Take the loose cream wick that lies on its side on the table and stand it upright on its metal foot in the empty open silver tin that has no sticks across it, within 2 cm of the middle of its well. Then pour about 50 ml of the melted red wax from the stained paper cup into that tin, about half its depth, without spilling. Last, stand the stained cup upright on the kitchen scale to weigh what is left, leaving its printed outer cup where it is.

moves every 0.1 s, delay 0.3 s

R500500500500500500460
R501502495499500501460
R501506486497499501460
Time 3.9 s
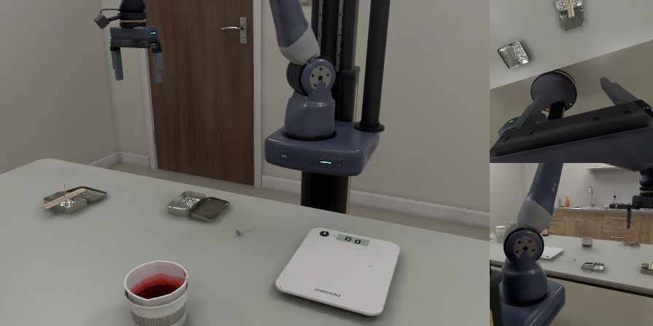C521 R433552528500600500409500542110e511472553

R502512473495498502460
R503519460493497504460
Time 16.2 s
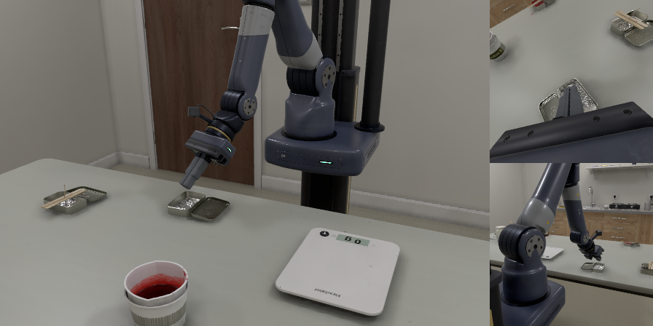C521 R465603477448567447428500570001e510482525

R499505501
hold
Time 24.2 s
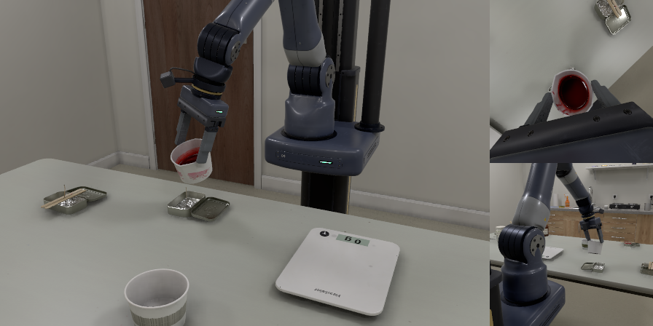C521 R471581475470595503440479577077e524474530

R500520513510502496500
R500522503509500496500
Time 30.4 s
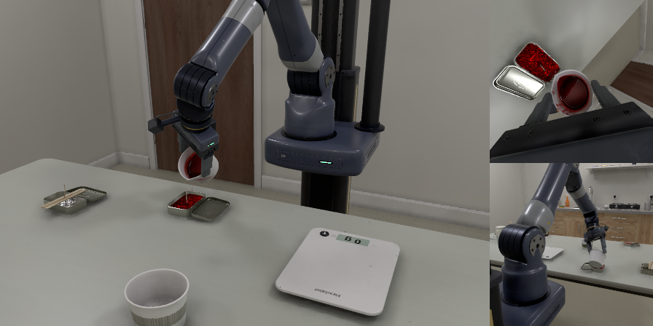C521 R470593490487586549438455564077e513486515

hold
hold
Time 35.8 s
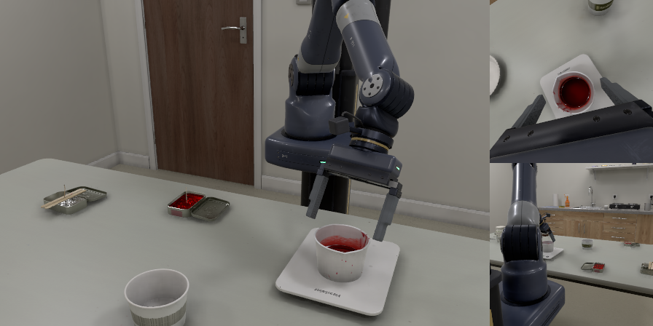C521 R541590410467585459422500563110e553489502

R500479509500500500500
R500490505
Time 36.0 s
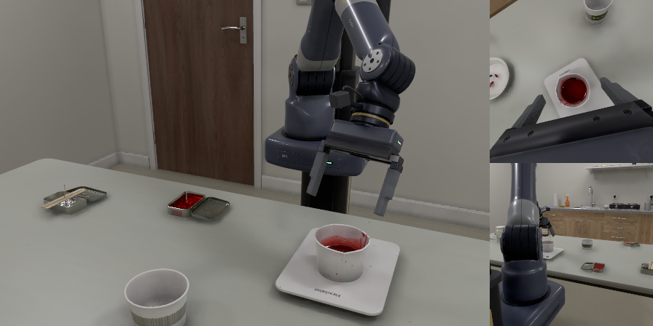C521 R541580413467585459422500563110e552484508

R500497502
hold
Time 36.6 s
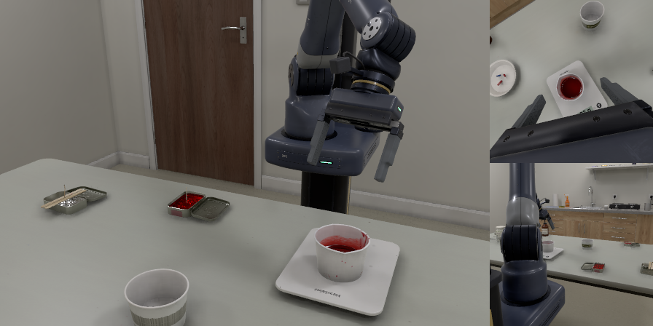C521 R541570417467585459422500563110e552479515

hold
hold
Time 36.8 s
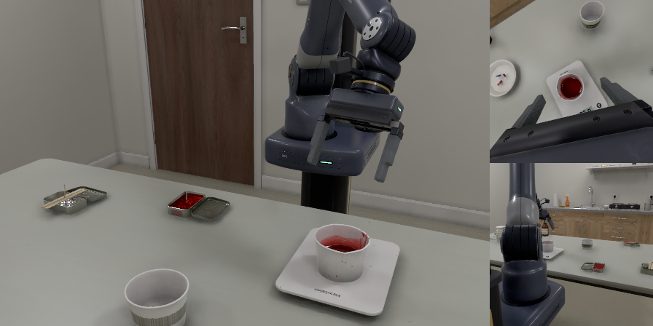C521 R541570417467585459422500563110e552479515

hold
hold
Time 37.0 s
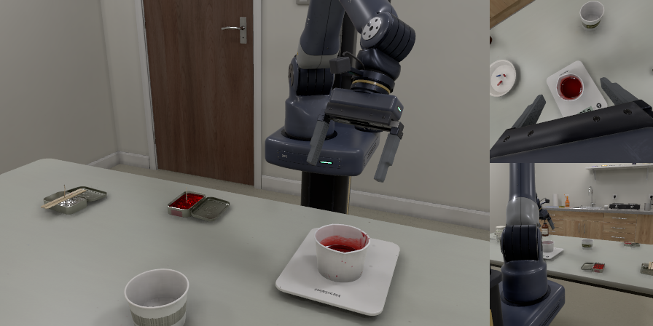C521 R541570417467585459422500563110e552479515

hold
hold
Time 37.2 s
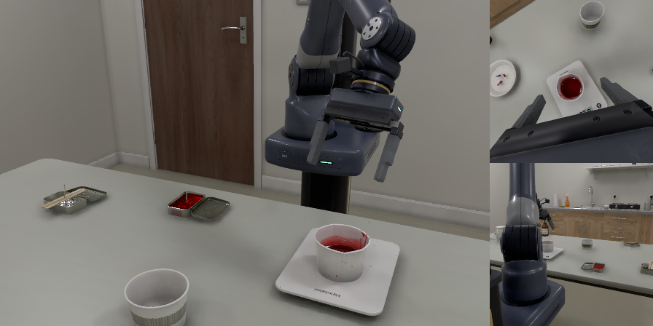C521 R541570417467585459422500563110e552479515

hold
hold
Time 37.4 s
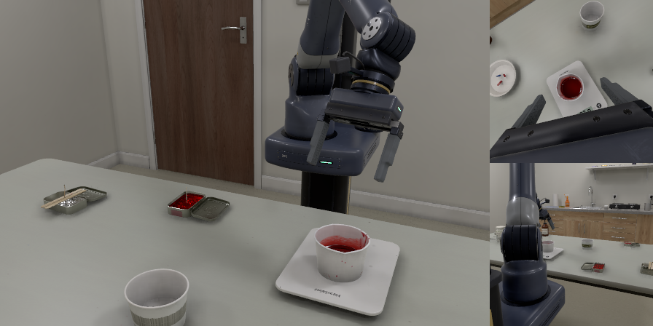C521 R541570417467585459422500563110e552479515

hold
hold
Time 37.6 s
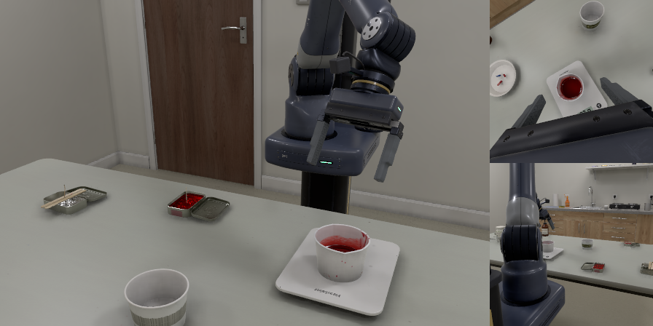C521 R541570417467585459422500563110e552479515

hold
hold
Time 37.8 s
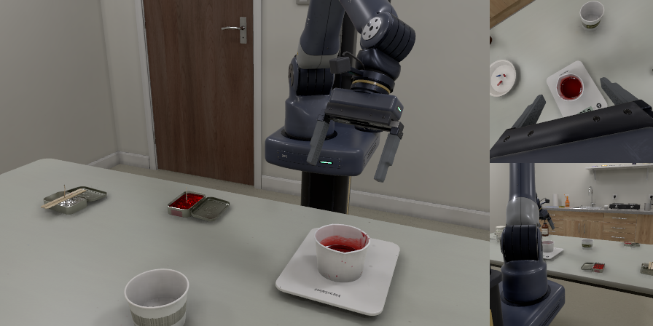C521 R541570417467585459422500563110e552479515

done
